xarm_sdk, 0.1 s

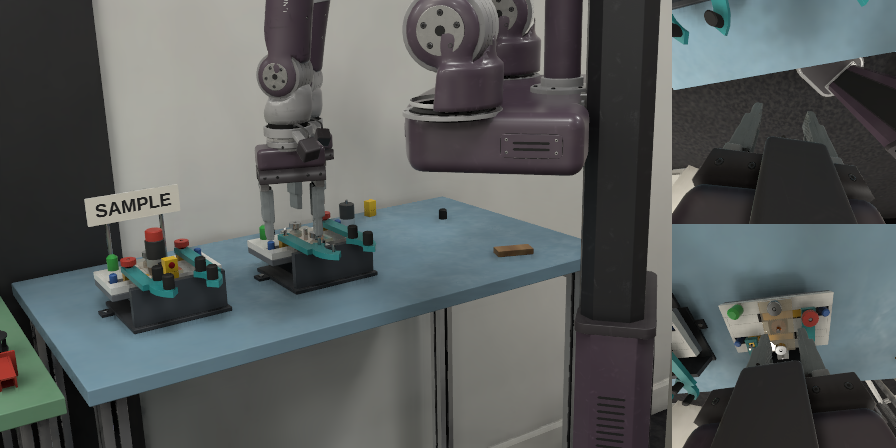R 415 -157 132, 1 0 -100, -59 -81 -1, 39. L 300 181 180, 1 0 -100, -87 -50 -1, 60. Base. Camera -185 1296 527, 34 -90 -27, -94 -34 -5
right.set_servo_cartesian([415.5, -156.7, 131.9, -179.4, -0.4, -35.8])
right.set_gripper_position(352)
left.set_servo_cartesian([299.8, 181.2, 180.0, -179.7, -0.4, -60.1])
left.set_gripper_position(541)
base.move(0.0, 0.0, 0.0)

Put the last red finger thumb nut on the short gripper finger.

right.set_servo_cartesian([427.2, -214.6, 120.0, -179.9, -0.4, -26.3])
left.set_servo_cartesian([300.0, 181.0, 180.0, -179.7, -0.4, -60.1])
